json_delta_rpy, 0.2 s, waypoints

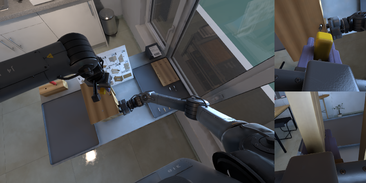R 390 90 191, 2 100 -1, 100 -2 0, 20. L 458 41 428, 0 0 -100, -46 -89 0, 26. Base. Camera 209 -21 964, 30 -13 -94, -40 -92 0

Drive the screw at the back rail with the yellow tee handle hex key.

{"right": {"position": {"x": -1.0, "y": 0.5, "z": 0.3}, "rotation": {"roll": 0.3, "pitch": 0.1, "yaw": 0.2}, "grip": 0.00}, "left": {"position": {"x": -1.1, "y": 0.3, "z": -7.4}, "rotation": {"roll": 0.1, "pitch": -0.2, "yaw": 0.0}, "grip": 0.00}, "base": {"forward": 0.6, "left": 0.3, "turn_left": 0.0}}
